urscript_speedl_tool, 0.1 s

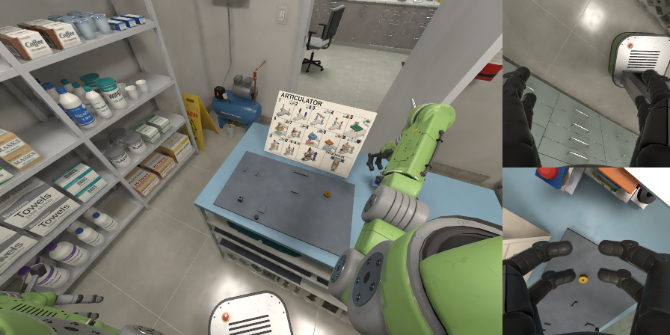R 483 555 426, -4 100 0, 17 1 -99, 26, tips 19 -21 131, 18 21 131, -18 21 131, -18 -21 131. L -485 608 11, 0 100 0, 98 0 17, 126, tips 18 74 147, 18 -74 147, -18 -74 147, -18 74 147. Base. Head -10 50. Camera 695, 0 77 64, 100 0 0

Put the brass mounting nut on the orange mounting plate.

speedl(in_tool([-0.229, -0.051, 0.051, -0.07, 0.11, -0.82]), a=5) # right
rq_move(202) # right
set_thumb([0.000, 0.000, 0.000]) # right
set_index([0.000, 0.000, 0.000]) # right
set_middle([0.000, 0.000, 0.000]) # right
set_ring([0.000, 0.000, 0.000]) # right
speedl(in_tool([0.000, 0.000, 0.000, 0.00, 0.00, 0.00]), a=5) # left
rq_move(0) # left
set_thumb([0.000, 0.000, 0.000]) # left
set_index([0.000, 0.000, 0.000]) # left
set_middle([0.000, 0.000, 0.000]) # left
set_ring([0.000, 0.000, 0.000]) # left
set_base([0.000, 0.000, 0.00])
set_head([0.00, 0.00])
